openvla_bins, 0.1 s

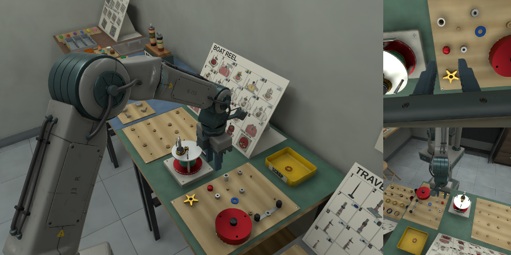R 65 102 872, 4 80 60, 52 50 -70, 33. Camera 731, -5 -79 -61

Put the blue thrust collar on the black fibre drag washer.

137 139 126 128 128 128 76
